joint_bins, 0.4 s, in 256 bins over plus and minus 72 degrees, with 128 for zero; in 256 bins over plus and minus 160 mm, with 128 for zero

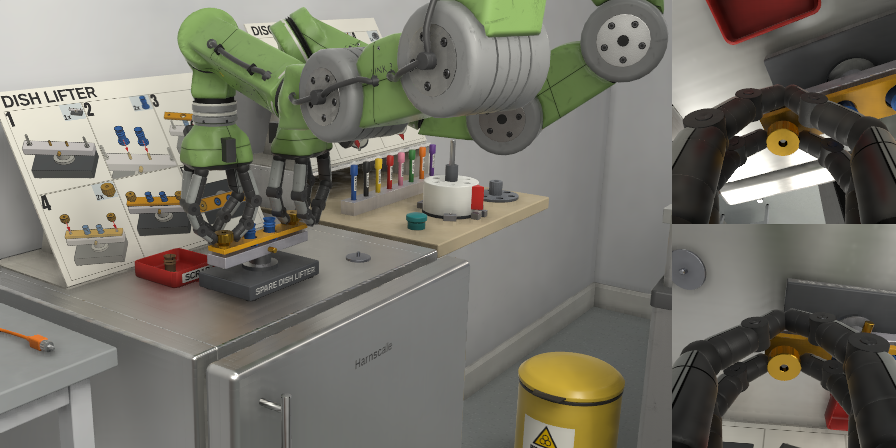R joints -12 -6 47 71 119 149 38, 490 -115 90, 0 0 -100, -4 100 0, 0, tips 18 -4 146, 18 7 146, -18 18 146, -18 -18 146. L joints -21 7 55 41 133 130 -142, 537 21 90, -1 0 -100, -45 -90 0, 0, tips 19 5 146, 18 -5 146, -18 -18 146, -18 17 146. Torso joints 789. Base. Camera -214 927 422, 51 -82 -27, -85 -53 1

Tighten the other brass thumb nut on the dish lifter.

128 128 128 128 128 128 128 1 128 128 128 128 128 128 128 128 128 128 128 128 128 128 128 128 128 128 128 55 128 156 136 128 92 141 128 105 137 128 153 138 128 128 128 128
